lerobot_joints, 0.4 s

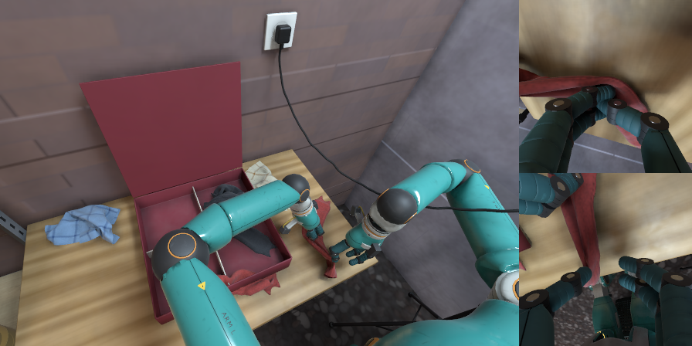R joints 103 62 -53 139 95 -93 -152, 348 -91 809, 1 15 -99, -30 -94 -14, 30, tips 0 -24 146, 12 23 147, -12 23 147. L joints 122 43 -85 96 109 -61 -99, 464 -78 758, -17 -37 -91, 98 7 -21, 0, tips 0 -3 141, 12 2 143, -12 1 143. Torso joints 298. Base. Camera 224 278 1447, 56 -34 -75, -43 -90 8
{"right_j1.pos": 103.3, "right_j2.pos": 62.5, "right_j3.pos": -52.6, "right_j4.pos": 139.3, "right_j5.pos": 95.3, "right_j6.pos": -92.9, "right_j7.pos": -152.3, "right_grip.pos": 24, "right_thumb_x.pos": 0.0, "right_thumb_y.pos": -24.4, "right_thumb_z.pos": 145.6, "right_index_x.pos": 11.5, "right_index_y.pos": 22.9, "right_index_z.pos": 146.7, "right_middle_x.pos": -11.5, "right_middle_y.pos": 22.9, "right_middle_z.pos": 147.0, "left_j1.pos": 122.1, "left_j2.pos": 42.7, "left_j3.pos": -85.4, "left_j4.pos": 96.0, "left_j5.pos": 108.7, "left_j6.pos": -61.1, "left_j7.pos": -99.5, "left_grip.pos": 0, "left_thumb_x.pos": 0.0, "left_thumb_y.pos": -2.6, "left_thumb_z.pos": 140.8, "left_index_x.pos": 11.5, "left_index_y.pos": 2.5, "left_index_z.pos": 142.8, "left_middle_x.pos": -11.5, "left_middle_y.pos": 1.2, "left_middle_z.pos": 143.0, "t1.pos": 298.3, "forward.pos": 0.0, "left.pos": 0.0, "turn_left.pos": 0.0}

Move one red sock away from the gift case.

{"right_j1.pos": 105.7, "right_j2.pos": 61.1, "right_j3.pos": -51.8, "right_j4.pos": 138.4, "right_j5.pos": 97.6, "right_j6.pos": -93.9, "right_j7.pos": -151.0, "right_grip.pos": 23, "right_thumb_x.pos": 0.0, "right_thumb_y.pos": -22.8, "right_thumb_z.pos": 144.7, "right_index_x.pos": 11.5, "right_index_y.pos": 22.6, "right_index_z.pos": 147.0, "right_middle_x.pos": -11.5, "right_middle_y.pos": 22.5, "right_middle_z.pos": 147.1, "left_j1.pos": 121.6, "left_j2.pos": 42.5, "left_j3.pos": -85.7, "left_j4.pos": 95.8, "left_j5.pos": 108.3, "left_j6.pos": -60.8, "left_j7.pos": -99.6, "left_grip.pos": 0, "left_thumb_x.pos": 0.0, "left_thumb_y.pos": -23.7, "left_thumb_z.pos": 124.8, "left_index_x.pos": 11.5, "left_index_y.pos": 20.1, "left_index_z.pos": 132.2, "left_middle_x.pos": -11.5, "left_middle_y.pos": 18.3, "left_middle_z.pos": 132.9, "t1.pos": 298.2, "forward.pos": 0.0, "left.pos": 0.0, "turn_left.pos": 0.0}
